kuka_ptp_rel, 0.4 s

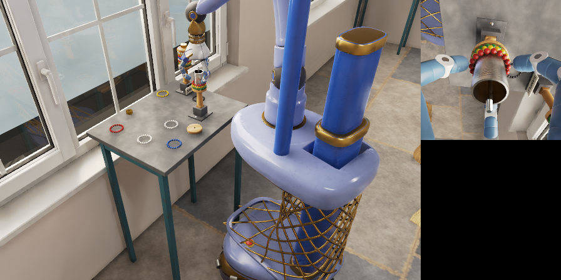R joints 37 13 64 121 -15 54 44, 391 126 970, 0 0 -100, 99 -16 0, 59, tips 0 -37 139, 32 19 139, -32 18 139. Torso joints 499. Base. Camera -609 891 1609, 62 -51 -60, -64 -76 -2

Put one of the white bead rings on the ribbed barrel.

PTP_REL {A1 3.97, A2 -5.68, A3 2.38, A4 -4.50, A5 6.76, A6 6.70, A7 -5.97}
GRIP(58.9)
SET_middle({middle_x -0.3, middle_y 0.5, middle_z -1.1})
